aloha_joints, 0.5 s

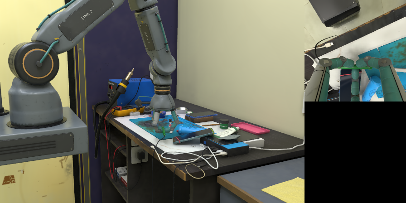R joints -8 44 115 -6 24 -34, 502 65 34, 0 0 -100, 81 59 0, 10, tips 0 -11 132, 10 5 131, -14 8 133. Torso joints 505. Camera 5 -913 360, 41 89 -19, 91 -42 0
[-0.148, 0.776, 2.005, -0.113, 0.421, -0.586, 0.07, 0.000, -0.011, 0.132, 0.010, 0.005, 0.131, -0.014, 0.008, 0.133, 0.505]

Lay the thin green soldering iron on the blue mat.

[-0.298, 0.851, 1.870, -0.117, 0.485, -0.730, 0.00, 0.000, -0.008, 0.129, 0.005, 0.003, 0.128, -0.006, 0.003, 0.128, 0.505]
